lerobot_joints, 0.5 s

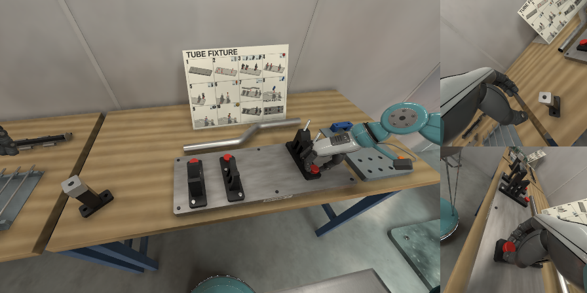R joints 70 88 -76 113 112 -52 -53, 393 -351 913, 0 -2 -100, 41 91 -2, 19, tips 15 30 124, 22 65 125, 4 63 124. L joints 143 93 -108 131 88 -79 30, 396 360 1098, 0 0 -100, -98 17 0, 47, tips 15 -16 125, 24 -77 126, 6 -78 125. Torso joints 285. Base. Camera 154 -13 1338, 66 -11 -75, -17 -99 0
{"right_j1.pos": 70.3, "right_j2.pos": 88.2, "right_j3.pos": -75.6, "right_j4.pos": 113.4, "right_j5.pos": 112.2, "right_j6.pos": -52.4, "right_j7.pos": -52.9, "right_grip.pos": 20, "right_thumb_x.pos": 14.5, "right_thumb_y.pos": 29.9, "right_thumb_z.pos": 123.6, "right_index_x.pos": 22.0, "right_index_y.pos": 64.9, "right_index_z.pos": 125.0, "right_middle_x.pos": 3.7, "right_middle_y.pos": 62.8, "right_middle_z.pos": 124.2, "left_j1.pos": 143.0, "left_j2.pos": 93.3, "left_j3.pos": -108.1, "left_j4.pos": 131.3, "left_j5.pos": 87.8, "left_j6.pos": -78.9, "left_j7.pos": 29.9, "left_grip.pos": 49, "left_thumb_x.pos": 15.0, "left_thumb_y.pos": -15.9, "left_thumb_z.pos": 124.5, "left_index_x.pos": 23.8, "left_index_y.pos": -77.4, "left_index_z.pos": 125.7, "left_middle_x.pos": 6.2, "left_middle_y.pos": -77.6, "left_middle_z.pos": 125.1, "t1.pos": 284.6, "forward.pos": 0.0, "left.pos": 0.0, "turn_left.pos": 0.0}

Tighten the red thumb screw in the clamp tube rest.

{"right_j1.pos": 68.9, "right_j2.pos": 88.0, "right_j3.pos": -74.5, "right_j4.pos": 112.8, "right_j5.pos": 113.1, "right_j6.pos": -52.4, "right_j7.pos": -53.8, "right_grip.pos": 24, "right_thumb_x.pos": 13.7, "right_thumb_y.pos": 28.6, "right_thumb_z.pos": 123.8, "right_index_x.pos": 23.0, "right_index_y.pos": 67.2, "right_index_z.pos": 125.4, "right_middle_x.pos": 3.8, "right_middle_y.pos": 65.6, "right_middle_z.pos": 124.5, "left_j1.pos": 143.0, "left_j2.pos": 93.2, "left_j3.pos": -108.1, "left_j4.pos": 131.2, "left_j5.pos": 87.8, "left_j6.pos": -78.9, "left_j7.pos": 29.9, "left_grip.pos": 49, "left_thumb_x.pos": 15.2, "left_thumb_y.pos": -15.1, "left_thumb_z.pos": 124.5, "left_index_x.pos": 23.8, "left_index_y.pos": -77.4, "left_index_z.pos": 125.7, "left_middle_x.pos": 6.2, "left_middle_y.pos": -77.7, "left_middle_z.pos": 125.1, "t1.pos": 284.5, "forward.pos": 0.0, "left.pos": 0.0, "turn_left.pos": 0.0}
